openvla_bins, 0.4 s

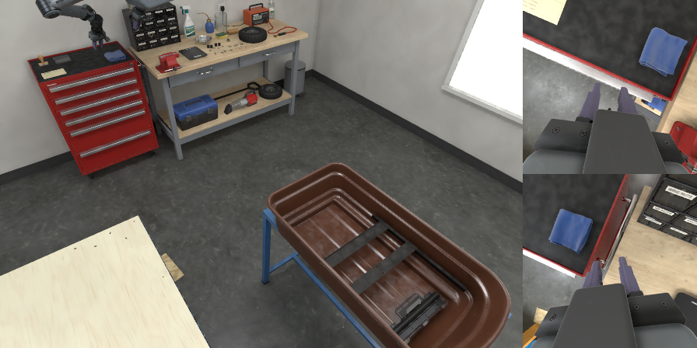R -934 -1104 2501, -46 53 72, 37 -63 69, 31. L -1115 -873 2280, -37 44 82, 65 -51 56, 33. Base. Camera 2049, 0 -74 -68

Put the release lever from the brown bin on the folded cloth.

128 128 128 128 128 128 85 128 128 128 128 128 128 89 80 141 131
